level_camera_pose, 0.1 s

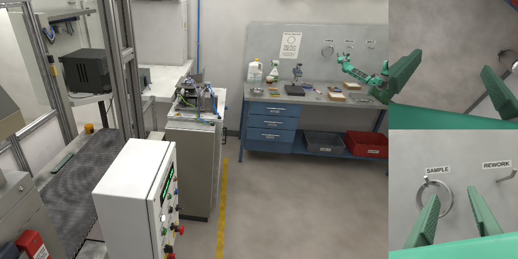R 1585 623 2730, 5 -43 90, 98 -17 -13, 46. L 1470 758 1881, -7 100 5, 99 6 14, 104. Base. Camera 1924, 0 50 86, 100 0 0
R896656932505457590598483487046 L867689720493600505599506514104 B500500500

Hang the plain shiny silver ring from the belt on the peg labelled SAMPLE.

done
